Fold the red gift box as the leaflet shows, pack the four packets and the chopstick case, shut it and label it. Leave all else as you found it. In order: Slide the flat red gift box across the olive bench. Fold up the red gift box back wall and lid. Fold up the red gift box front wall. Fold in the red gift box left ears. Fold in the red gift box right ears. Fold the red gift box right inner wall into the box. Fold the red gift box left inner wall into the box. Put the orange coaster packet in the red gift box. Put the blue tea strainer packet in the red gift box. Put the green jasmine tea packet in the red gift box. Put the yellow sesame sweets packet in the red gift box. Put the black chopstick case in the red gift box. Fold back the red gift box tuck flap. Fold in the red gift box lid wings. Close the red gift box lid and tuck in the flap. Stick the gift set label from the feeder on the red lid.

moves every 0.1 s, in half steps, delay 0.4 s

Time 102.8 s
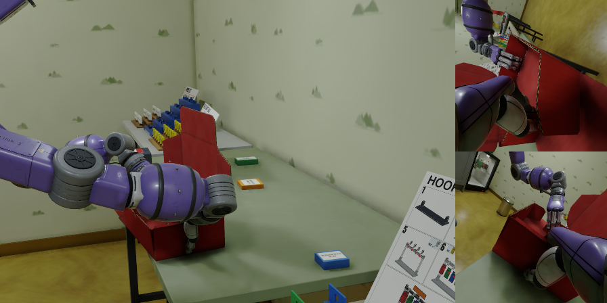C512 R474622549490597521454477586003t516541622i522560624m504560624r487560621e428563496 L454617610551584520465500593000t516464624i521450625m504449623r488453620e353591634

R493496504489500495500t500499500i501500500m500501500r499501500
R494490505483500493500i501501500r499502500 Lt502485495r500501500
R499482504486500492500t500499500i501502500m500502500r500502500
R501474502488500492500
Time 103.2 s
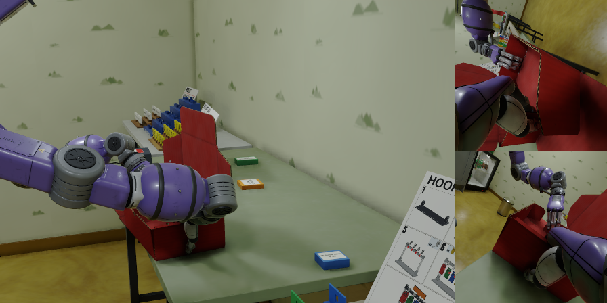C512 R474622549490597520454477586004t515541623i521560624m504560625r488560621e428564495 L454617610551584520465500593000t516464624i521450625m504449623r488453620e353591634

R499470502491500495500
R500478500494500498500t500501499m500499500
R500492500498500499500i500498500
Ri500497500
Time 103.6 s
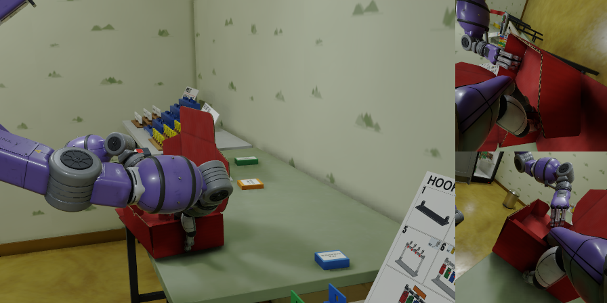C512 R474618549496600509453490588009t516538623i522562624m504562625r488562621e429562489 L454617610551584520464500593000t516464624i521450625m504449623r488453620e353591634

hold
Rt500502499
Ri499497499
hold
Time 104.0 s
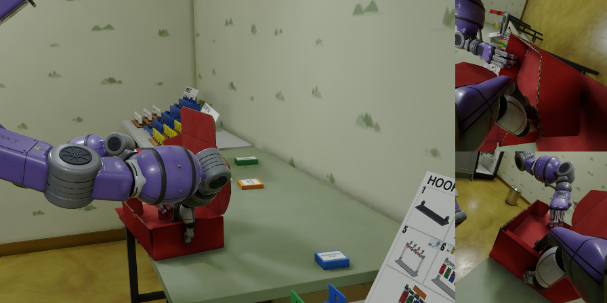C512 R473616549497600506453493588008t516538622i522561624m504561625r488562621e429561488 L454617610551584520464500593000t516464624i521450625m504449623r488453620e353591634

R500500500
hold
Ri500497499
Rt500503500
Ri500496499
Rt499494502i499504501m500497501r500498501
Rr500497501
R500500500495500496500t500494501i499504501m500496500r500496501
R497504503482500490500t501508498i500497500m500498499r500497500
R496508505471500485500t503523492i499488497m501494497
R498514506471500485500t504534484i499481493m501491495
R498518506478500489500m501491495
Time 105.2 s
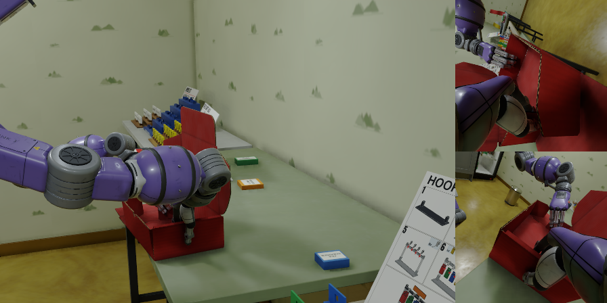C512 R473615549497600506453493588013t515533624i521564625m504559626r488560622e429561488 L454617610551584520465500593000t516464624i522450625m504449623r488453620e353591634

R499524504487500494500m500490496r500498500
R499534502492500498500t503529485
R500542500494500498500i500486495m500492497
R501544498494500498500i500487495
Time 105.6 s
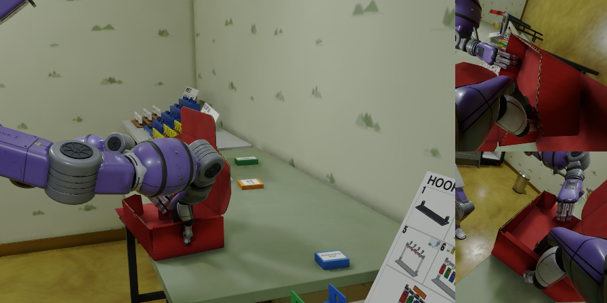C512 R473617550507599488453514587004t516539622i520558624m504558624r488558622e430558489 L454617610551584520465500593000t516464624i522450625m504449623r488452620e353591634

R499536496
hold
hold
R500522494510500507500t502520492i499493498m500496499
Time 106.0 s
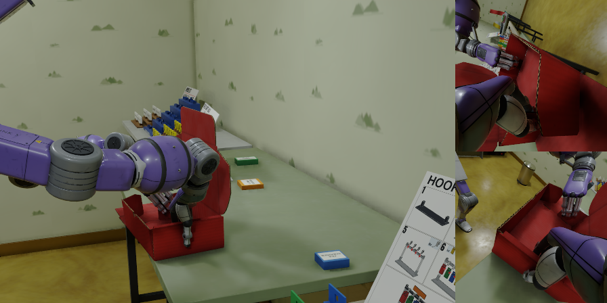C512 R473619550510598483454519587003t516538623i521556623m504556623r488556622e430559490 L454617610551584520464500593000t515464624i522450625m504449623r487452621e353591634

R500518492521500515500t500504499i500499500m500499500
R502512492526500516500t500499500i500501500m500501500r500501500
R502506492526500516500t500498500i500501500m500501500r500502500
R502494492526500516500t500498500i500501500m500502500r500503500
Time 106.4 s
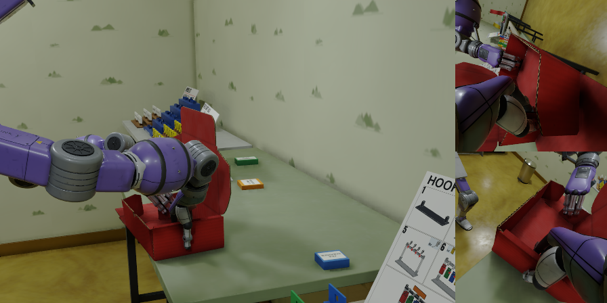C512 R473619550510598484454519587003t516537623i521556622m504555623r488556622e430559490 L454617611551583520464500593000t515464624i522450625m504449623r487452621e353591634

R500486494523500513500
R499480498509500505500
R501478498495500496500i500500499
R502482501493500496500
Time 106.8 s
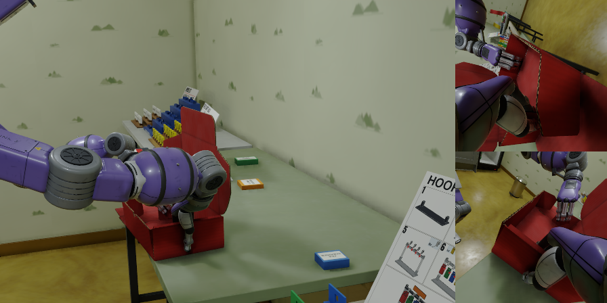C512 R473620550499600503453497588008t516535623i521559623m504558623r488557622e429562489 L454617610551584519465500594000t516463624i522450626m504449623r487452621e353591634

R500494500
hold
Ri500499500
Rt499500501i500508503m500501502r500497500
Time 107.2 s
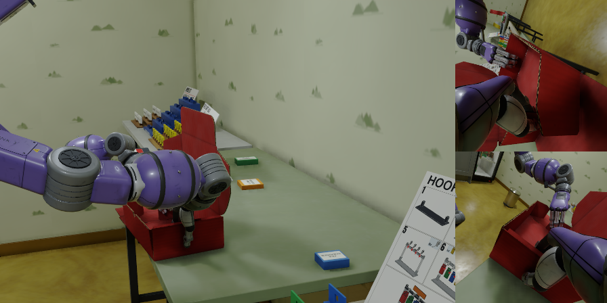C512 R473616549497600507453492588010t516534624i521560623m504559623r488559622e429561487 L454617610551584519465500594000t516463624i522450626m504449623r487452621e353591634

Rt499502501m500499502r500495500
Rt499503501m500498502r500495500
Rt500505500m500496500r500499500
Rt500502500m500495500
Rt500507498i500496499m500498499r500500499
